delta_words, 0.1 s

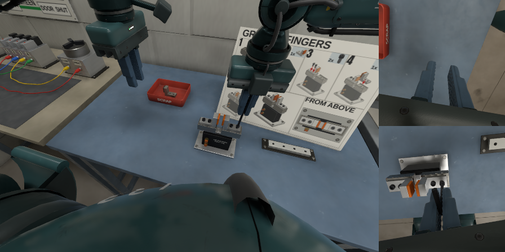R 134 257 271, -1 100 0, 99 1 -16, 5. L -127 200 317, 0 100 0, -30 0 -95, 20. Base. Head 17 50. Camera 1281, 0 76 64, 100 0 0

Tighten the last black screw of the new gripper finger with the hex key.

R right 2 down 3 cw 28 tipright 1 close 5 L right 0 tipaway 0
